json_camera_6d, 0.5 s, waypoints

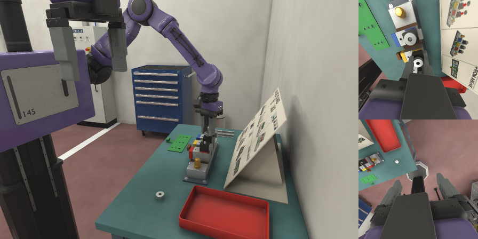R -137 -86 362, 2 94 35, -47 32 -82, 94. L 112 45 835, 2 94 35, 72 23 -66, 25. Base. Camera 468, -2 -94 -35
{"right": {"position": [-0.137, -0.086, 0.362], "rotation": [0.883, 0.150, -0.445, -0.470, 0.317, -0.824], "gripper": 0.094}, "left": {"position": [0.112, 0.045, 0.835], "rotation": [0.698, -0.260, 0.668, 0.716, 0.232, -0.658], "gripper": 0.025}, "base": [0.000, 0.000, 0.000]}

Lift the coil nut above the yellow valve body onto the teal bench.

{"right": {"position": [-0.139, -0.087, 0.361], "rotation": [0.883, 0.149, -0.446, -0.470, 0.317, -0.824], "gripper": 0.094}, "left": {"position": [0.111, 0.043, 0.835], "rotation": [-0.440, -0.308, 0.843, 0.898, -0.165, 0.409], "gripper": 0.019}, "base": [0.001, 0.000, -0.001]}
